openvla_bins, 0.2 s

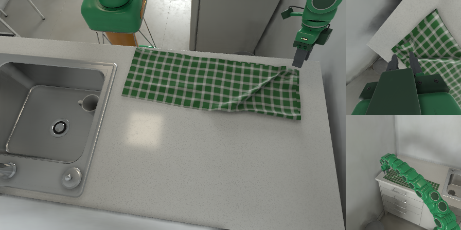R 428 -186 651, 21 58 79, -68 66 -31, 33. Camera 1564, -5 -35 -93

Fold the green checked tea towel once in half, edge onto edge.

128 135 126 120 144 153 90
